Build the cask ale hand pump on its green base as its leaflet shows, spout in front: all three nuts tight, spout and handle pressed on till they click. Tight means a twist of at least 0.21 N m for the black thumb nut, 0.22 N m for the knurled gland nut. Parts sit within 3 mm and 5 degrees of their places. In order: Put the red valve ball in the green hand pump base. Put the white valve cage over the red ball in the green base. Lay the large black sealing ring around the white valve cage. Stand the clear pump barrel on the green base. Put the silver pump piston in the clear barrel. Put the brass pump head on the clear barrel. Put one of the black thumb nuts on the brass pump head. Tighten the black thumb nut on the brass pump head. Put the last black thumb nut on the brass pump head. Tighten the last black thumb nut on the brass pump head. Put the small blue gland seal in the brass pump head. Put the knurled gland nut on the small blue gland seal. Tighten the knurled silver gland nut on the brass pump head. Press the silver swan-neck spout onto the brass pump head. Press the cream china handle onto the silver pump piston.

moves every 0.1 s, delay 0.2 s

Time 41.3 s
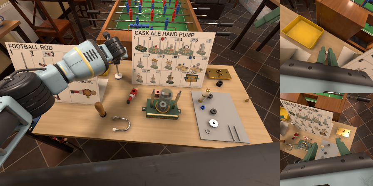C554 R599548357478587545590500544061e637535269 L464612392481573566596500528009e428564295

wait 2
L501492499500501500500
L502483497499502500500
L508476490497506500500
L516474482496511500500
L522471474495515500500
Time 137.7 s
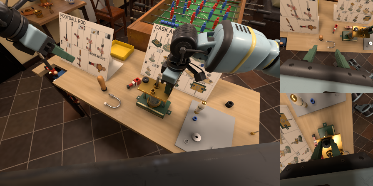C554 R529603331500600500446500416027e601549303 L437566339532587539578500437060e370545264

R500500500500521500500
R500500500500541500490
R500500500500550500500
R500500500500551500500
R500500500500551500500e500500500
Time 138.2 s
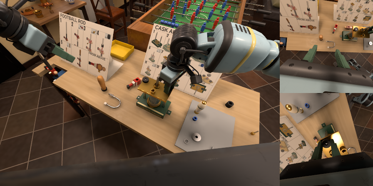C554 R529603331500600500417500444026e601550303 L437566339532587539578500437060e370545264

R500500500500552500500
R501500500500551500500
R501500500500551500500
R501500500500551500500
R501500500500552500500
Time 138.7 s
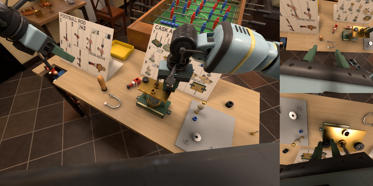C554 R529603330500600500406500535026e601551303 L437566339532587539578500437060e371545264

R501500500500552500500e500500500
R501500500500551500500
R501500500500551500500
R501500500500552500500
R501500500500552500500
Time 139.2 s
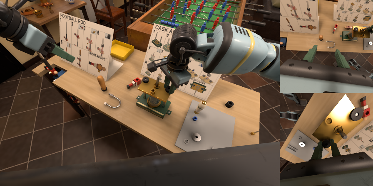C554 R529603331500600500475500597026e601552303 L437566339532587539578500437060e371545264

R501500500500551500500
R501500500500551500500
R501500499500551500500e501501499
R501500499500551500500
R500500499500552500500
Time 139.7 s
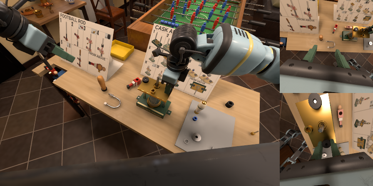C554 R529603331500600500565500576026e601554302 L437566339532587539578500437060e371545264

R500500499500551500500
R500500499500551500500
R500500499500551500500
R500500499500552500500e502502499
R500500499500551500500
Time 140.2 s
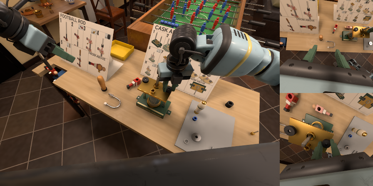C554 R529603331500600500599500489026e600557302 L437566339532587539578500437060e370545264

R500500499500551500500
R500500499500551500500
R500500500500552500500
R500500500500552500500
R500500500501548500500
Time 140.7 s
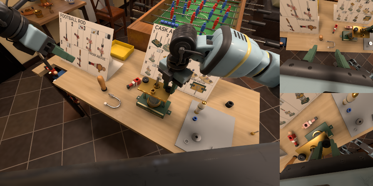C554 R529603331500600500548500412026e600559302 L437566339532587539578500437060e370545264

R500500500501530500500
R500500500500511500500
hold
hold
R500500500501500500515
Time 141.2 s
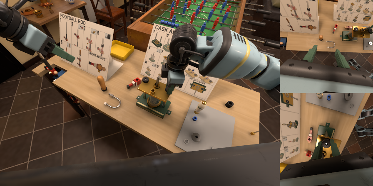C554 R529603331500600500494500400026e600561302 L437566339532587539578500437060e370545264

R500500500501500500510
hold
hold
R500500500500488500500
R500500500500468500500e501493501
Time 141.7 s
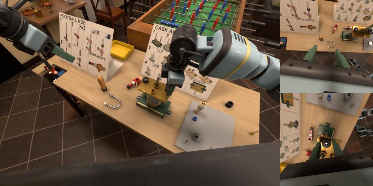C554 R529603331500600500494500400036e600561301 L437566339532587539578500437060e370545264

R500500500500454500500
R500499500500450500500
R501500500499448500500
R500500500500449500500
R500500500500449500500
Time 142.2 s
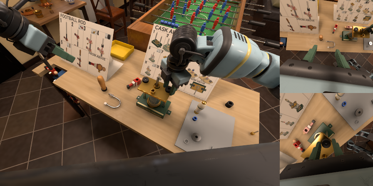C554 R529603331500600500560500420036e600558302 L437566339532587539578500437060e370545264

R500500500500448500500
R500500500500448500500
R500500500500449500500
R500500500500449500500e501493501
R500500501500449500500
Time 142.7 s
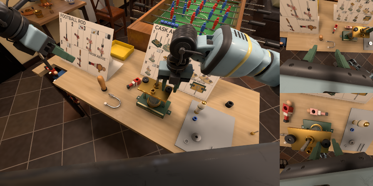C554 R529604331500600500600500503036e600556302 L437566339532587539578500437060e370545264

R500500500500449500500
R500500500500449500500
R500500500500448501500
R500500500500449501500
R500500500500449500500
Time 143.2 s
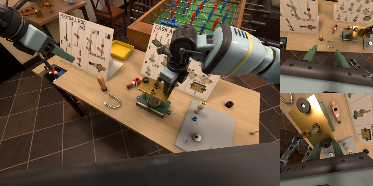C554 R529603331500600500546500589036e601554302 L437566339532587539578500437060e370545264

R500500500500448500500
R500500500500448500500e500494501
R500500500500449500500
R499500500500449500500
R499501499500450500500
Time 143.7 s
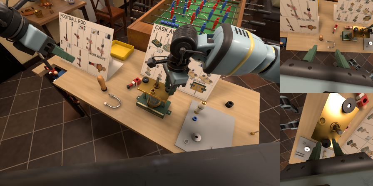C554 R529603331500600500462500593036e601552303 L437566339532587539578500437060e370545264

R500500500500449500500
R500500500500448500500
R500500500500449500500
R500499499500448500500
R500499500500449500500e502494500
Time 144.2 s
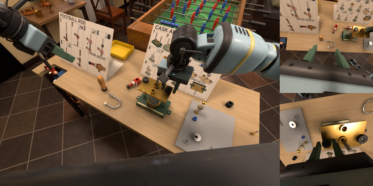C554 R529604331500600500403500522036e601551303 L437566339532587539578500437060e370545264

R500500500500449500500
R501500500500449500500
R500500500500448500500
R500499500500460500500
R500500500500481500500
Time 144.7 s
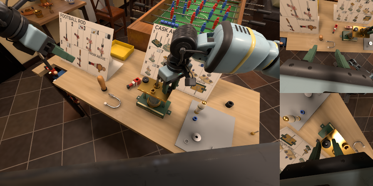C554 R529603330500600500426500433036e602549303 L437566339532587539578500437060e370545264

hold
R500500500
R500500500500500500482
hold
hold
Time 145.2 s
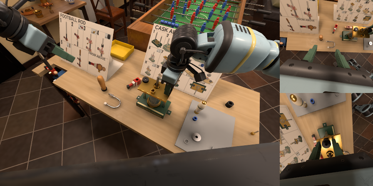C554 R529603330500600500446500416032e601549303 L437566339532587539578500437060e370545264

hold
R500500500500504500500
R500500500500522500500
R500500500500541500500
R500500500500549500500e500499500
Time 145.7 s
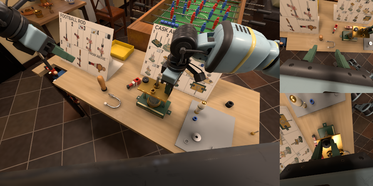C554 R529603330500600500435500424026e601549303 L437566339532587539578500437060e370545264

R500500500500551500500
R500500500500551500500
R500500500500551500500
R501500501500551500500
R501500501500552500500
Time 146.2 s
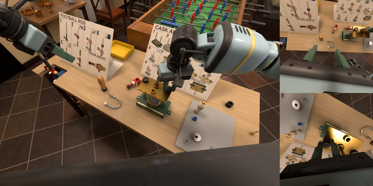C554 R529603330500600500401500516026e601550303 L437566339532587539578500437060e370545264

R501500501500552500500
R501500501500552500500e500500500
R501500500500553500500
R501500500500552500500
R501500500500552500500
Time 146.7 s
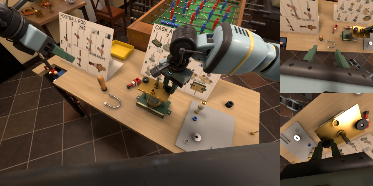C554 R529603331500600500449500586026e601552303 L437566339532587539578500437060e371545264

R501500500500551500500
R501500500500551500500
R501500500500551500500
R501500500500551500500e501501499
R501500499500552500500
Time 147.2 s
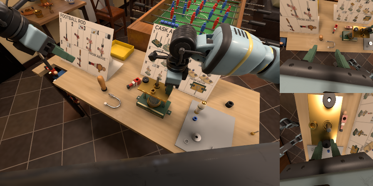C554 R529603331500600500541500591026e601554302 L437566339532587539578500437060e371545264

R501500499500552500500
R501501499500552500500
R501501499500551500500
R501501499500551500500e501502500
R500501499500551500500
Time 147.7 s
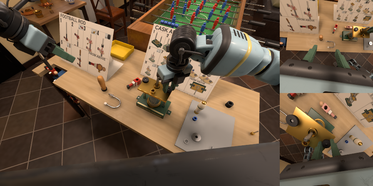C554 R529604331500600500600500508026e600556302 L437566339532587539578500437060e370545264

R500501499500551500500
R500501499500552500500
R500501499500551500500
R500501499500551500500
R500501499500552500500
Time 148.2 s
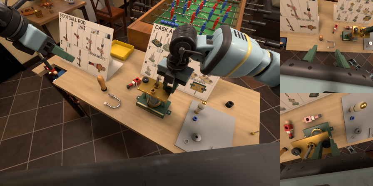C554 R529603331500600500571500430026e600558302 L437566338532587539578500437060e370545264

R500501499500551500500e501503499
R500500499500547500500
R500500499500530500500
hold
R500500499500502500500
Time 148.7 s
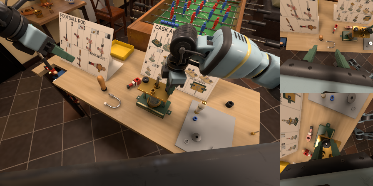C554 R529603330500600500496500400026e600560301 L437566338532587539578500437060e370545264

hold
hold
R500500499500500500515
R500500499500500500510
hold
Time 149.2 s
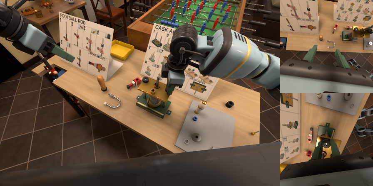C554 R529603330500600499494499400041e600560301 L437566338532587539578500437060e370544264

hold
R500500501500496500500
R500500501500478500500
R500500500500459500500
R500500500500450500500
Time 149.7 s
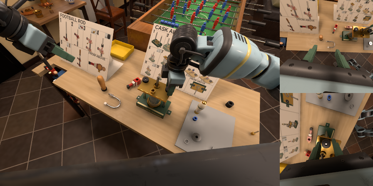C554 R529603330500600500507500400036e600559302 L437566338532587539578500437060e370545264

R500500500500449500500
R500500500500448500500
R500500500500449500500e502493500
R500501501500448501500
R500500501500449501500
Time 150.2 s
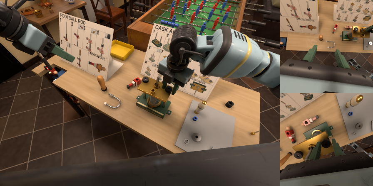C554 R529604330501600500586499448036e600557302 L437566339532587539578500437060e370545264

R500500500500449500500
R500499500501448500500
R500500500500449500500
R500500500500448500500
R499500500500448500500e501494501
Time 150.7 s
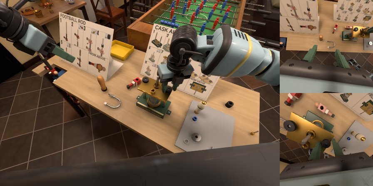C554 R530604331500600500592500540036e601555302 L437566339532587539578500437060e370545264

R500500500500448500500
R500499500500449500500
R500500499500448500500
R500500499500449500500
R500500500500449500500
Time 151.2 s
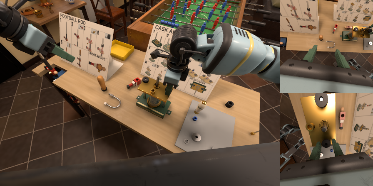C554 R529604330500600500519500598036e601553302 L437566339532587539578500437060e370545264

R500500500500448500500
R500500500500448500500e501494500
R500499500500449500500
R500500500500449500500
R500501500499449500500
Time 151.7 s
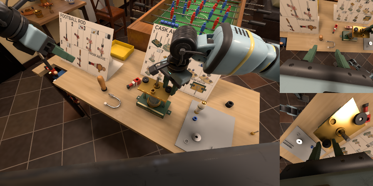C554 R529604331500600501430500572036e601551303 L437566339532587539578500437060e370545264

R500500501500448500500
R500499501500448500500
R500499500500449500500
R500500500500449500500
R500500500500448500500e500495501
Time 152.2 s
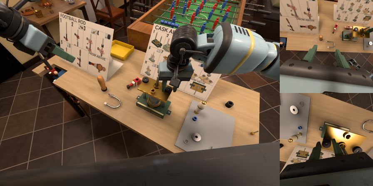C554 R529604331500600500401500484036e601550303 L437566339532587539578500437060e370545264

R500500500500449500500
R500500500500453500500
R500500500500470500500
hold
hold
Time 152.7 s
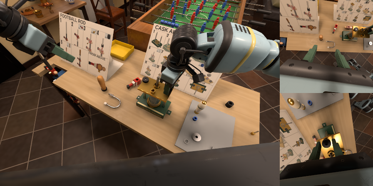C554 R529603331500600500446500416036e601549303 L437566339532587539578500437060e370545264

hold
R500500500500500500482
hold
hold
hold
R500500500500512500500
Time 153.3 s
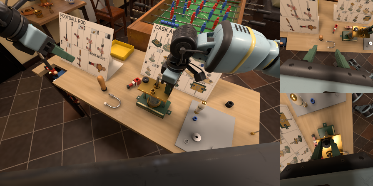C554 R529603331500600500447500415027e601549303 L437566339532587539578500437060e370545264

R500500500500534500500
R500500500500549500500
R500500500500553500500e500500500
R501500500500553500500
R500500500500554500500
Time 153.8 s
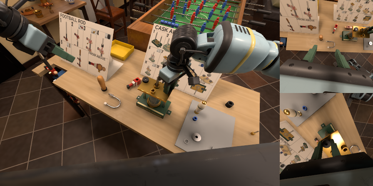C554 R529603330500600500411500454026e601550303 L437566339532587539578500437060e370545264

R500500500500555500500
R500500500500554500500
R500500500500554500500
R500500500500554500500
R500500500500554500500e500500500
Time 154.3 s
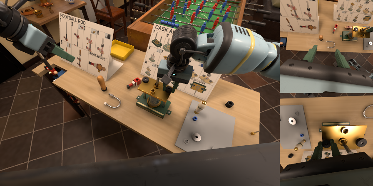C554 R529603330500600500413500550026e601551303 L437566339532587539578500437060e370545264

R501500500500554500500
R501500500500554500500
R501500500500554500500
R501501500500554500500
R501501500500555500500
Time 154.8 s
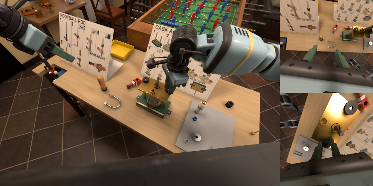C554 R529604331500600500506500600026e601553302 L437566339532587539578500437060e371545264

R501501500500555500500e500502499
R501501499500554500500
R501500499500554500500
R501500499500553500500
R500500499500554500500
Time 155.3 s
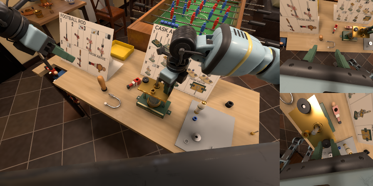C554 R529604331500600500583500556026e601555302 L437566339532587539578500437060e371545264

R500500499500554500500
R500500499500554500500e500502500
R501500499500555500500
R501500499500556500500
R501500499500556500500
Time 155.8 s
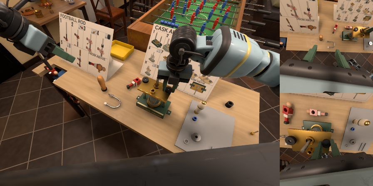C554 R529604331500600500592500462026e600557302 L437566339532587539578500437060e370545264

R501500500500556500500
R501500500499555500500
R501500500499546500500e500502500
R501501500500530500500
R501501499500516500500
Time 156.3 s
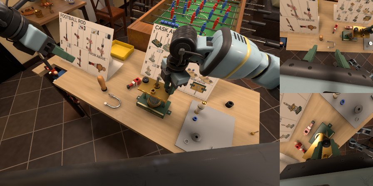C554 R529604331500600500519500402028e600560302 L437566339532587539578500437060e370545264

R500500499500509500500
hold
R500500499500502500500
hold
hold
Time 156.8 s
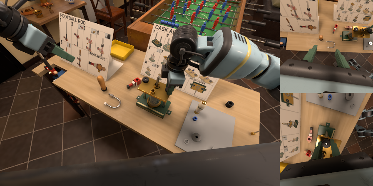C554 R529604330500600500496500400026e600560301 L437566339532587539578500437060e370545264

R500500499500500500514
R500500499500500500510
hold
hold
R500500501500497500500
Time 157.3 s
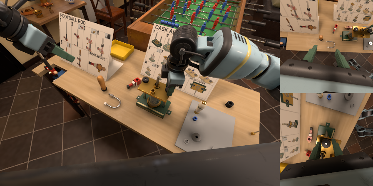C554 R529604330500600500495500400036e600560301 L437566339532587539578500437060e370545264

R500500501500483500500
R500500500500467500500
R500500500500459500500
R500500500500457500500
R500500501500457500500
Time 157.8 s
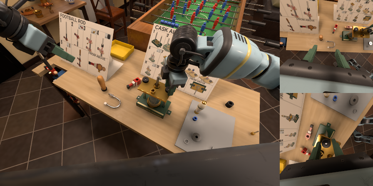C554 R529604330500600500528500404036e600559302 L437566339532587539578500437060e370545264

R500500501500461500500
R500500500500476500500
R500500500500491500500
hold
hold
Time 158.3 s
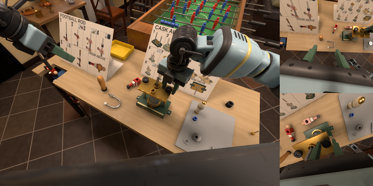C554 R529604331500600500579500439036e600558302 L437566339532587539578500437060e370545264

R500500500500501500482
hold
hold
hold
R500500500500502500500
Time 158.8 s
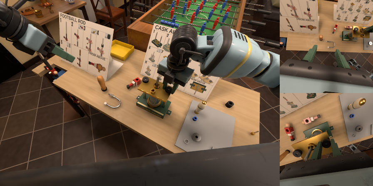C554 R529604331500600500579500438027e600558302 L437566339532587539578500437060e370545264

R500500500500515500500
R500500500500530500500e500499500
R500500500500538500500
R500501500500539500500
R500501499500538500500
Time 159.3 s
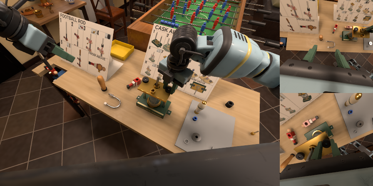C554 R529604331500600500559500419028e600558302 L437566339532587539578500437060e370545264

R500500500500536500500
R500500500500529500500
R500501500500519500500
R500501500500511500500
R501500500500506500500
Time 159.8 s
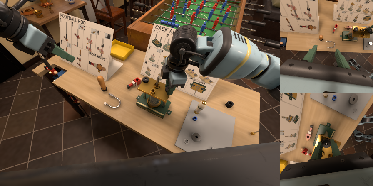C554 R529604331500600500503500400027e600560301 L437566339532587539578500437060e370545264

R500500500500503500500
hold
hold
R500500500500501500514
R500500500500501500510
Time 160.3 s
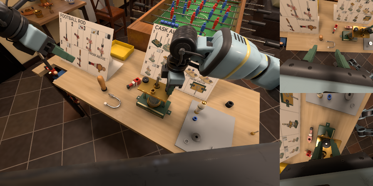C554 R529604331500600500495500400026e600560301 L437566339532587539578500437060e370545264

hold
hold
R501495499500499500500
R501485499500498500500
R504480499502495499500
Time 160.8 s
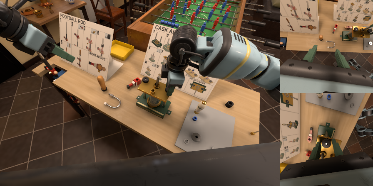C554 R529603330500600500495500400036e600560301 L437566339532587539578500437060e370545264

R509482498503490498500
R514488496504486497500
R519495493505483497500
R522501491505483497500
R523505490505483496500
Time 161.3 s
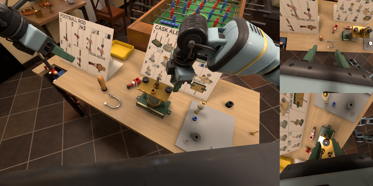C554 R537596328503600508519507402036e605556300 L437566339532587539578500437060e371545264

R522508489505483496500
R522510487504483496500
R522511487504484495504e522497483
R522514488505484495500
R521517489505483495500
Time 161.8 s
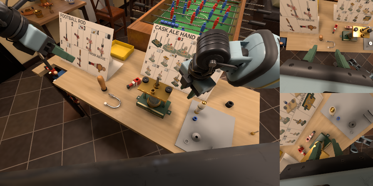C554 R547600322506598517546512412040e617555291 L437566339532587539578500437060e370545264

R521519490504484494500
R520521491504484494500
R519522493504484494500
R518524495504484493500
R517524496504484492500
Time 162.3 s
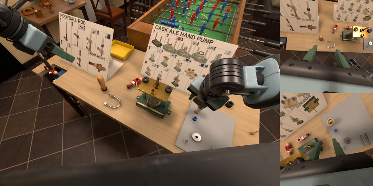C554 R558610317509596528572513432040e627557280 L437566339532587539578500437060e370545264

R516524498503484492500
R514524501503484492500
R512524503503486493500
R511522504503487493500e503502494
R508520504503489494500
